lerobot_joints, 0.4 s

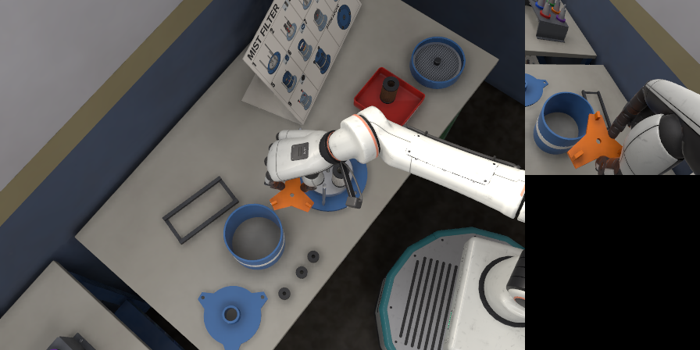R joints 13 -1 103 10 52 -51, 627 -44 1106, 4 2 -100, 97 22 4, 18, tips 21 38 177, 22 91 178, 10 64 89, -14 61 80, -31 59 72. Torso joints 461. Camera 474 298 2308, 18 -27 -95, -95 -29 -9
{"j1.pos": 13.1, "j2.pos": -1.2, "j3.pos": 102.7, "j4.pos": 10.4, "j5.pos": 52.1, "j6.pos": -51.5, "grip.pos": 13, "thumb_x.pos": 21.3, "thumb_y.pos": 38.0, "thumb_z.pos": 176.5, "index_x.pos": 21.5, "index_y.pos": 91.4, "index_z.pos": 177.6, "middle_x.pos": 9.5, "middle_y.pos": 63.8, "middle_z.pos": 88.9, "ring_x.pos": -14.2, "ring_y.pos": 61.3, "ring_z.pos": 79.5, "little_x.pos": -30.9, "little_y.pos": 59.1, "little_z.pos": 72.2, "t1.pos": 460.7}

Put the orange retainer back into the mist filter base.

{"j1.pos": 20.5, "j2.pos": -2.6, "j3.pos": 103.0, "j4.pos": 10.0, "j5.pos": 54.7, "j6.pos": -54.0, "grip.pos": 2, "thumb_x.pos": 24.3, "thumb_y.pos": 67.9, "thumb_z.pos": 167.6, "index_x.pos": 26.3, "index_y.pos": 62.9, "index_z.pos": 167.8, "middle_x.pos": 9.5, "middle_y.pos": 63.9, "middle_z.pos": 88.9, "ring_x.pos": -14.4, "ring_y.pos": 61.8, "ring_z.pos": 79.2, "little_x.pos": -30.2, "little_y.pos": 59.1, "little_z.pos": 72.3, "t1.pos": 460.8}
